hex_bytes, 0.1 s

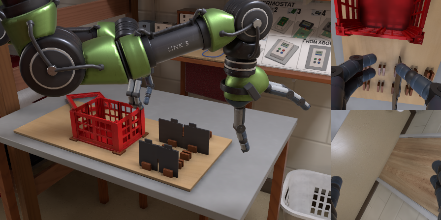R 219 347 687, 59 80 13, 78 -60 17, 126, tips 0 -75 146, 12 74 147, -12 74 147. L -80 462 1078, -2 100 -6, 50 6 86, 28, tips 0 23 145, 12 -22 147, -12 -22 147. Base. Camera 626, -1 41 91, 100 1 0

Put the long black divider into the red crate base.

7FB7FF7FF8008008000008008008008008008008008008007038788127E780C7E6C76800800800800800800800800800800800800
